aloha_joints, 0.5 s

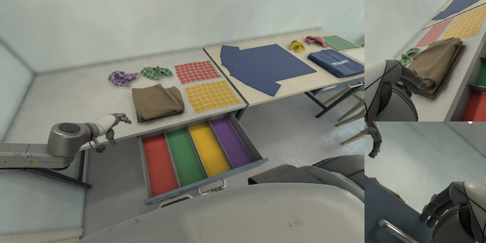R joints -23 38 -74 79 -117 -94 143, 161 -200 733, 88 -1 -47, 47 -1 88, 40, tips 14 22 134, 25 79 135, 7 79 135, -12 79 131. L joints 77 68 -119 130 -12 -38 104, 511 149 932, 14 -10 -98, -80 58 -17, 97, tips 9 5 133, 25 -107 135, 6 -107 135, -12 -108 131. Torso joints 780. Base. Head -17 54. Camera 122 -21 1469, 55 -17 -81, -30 -96 0
[1.343, 1.185, -2.083, 2.264, -0.204, -0.671, 1.823, 0.93, 0.009, 0.005, 0.133, 0.025, -0.107, 0.135, 0.006, -0.107, 0.135, -0.012, -0.108, 0.131, -0.395, 0.662, -1.286, 1.380, -2.049, -1.647, 2.489, 0.39, 0.014, 0.022, 0.134, 0.025, 0.079, 0.135, 0.007, 0.079, 0.135, -0.012, 0.079, 0.131, 0.780, 0.000, 0.000, 0.000, -0.300, 0.951]

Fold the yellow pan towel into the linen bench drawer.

[1.343, 1.185, -2.083, 2.264, -0.203, -0.670, 1.823, 0.93, 0.010, 0.005, 0.133, 0.025, -0.107, 0.135, 0.006, -0.107, 0.135, -0.012, -0.108, 0.131, -0.409, 0.670, -1.291, 1.389, -2.058, -1.660, 2.484, 0.39, 0.013, 0.022, 0.134, 0.025, 0.079, 0.135, 0.007, 0.079, 0.135, -0.012, 0.079, 0.131, 0.780, 0.000, 0.000, 0.000, -0.300, 0.950]
